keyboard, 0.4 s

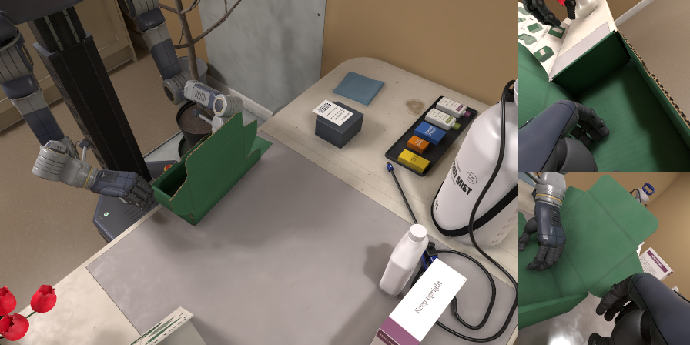R -358 833 616, 33 94 -8, 94 -33 1, 24, tips 15 28 125, 21 66 125, 5 66 126, -12 67 121, -27 69 109. L -198 951 784, 0 100 0, 48 0 88, 47, tips 15 -16 124, 21 -77 125, 4 -78 125, -12 -79 122, -28 -80 109. Base. Camera 1719, -5 76 64, 100 6 0

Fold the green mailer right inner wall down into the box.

R> d12 r6 s27 i7 e14 l4 x1 L> z3 index 0 -1 0 middle -1 1 0
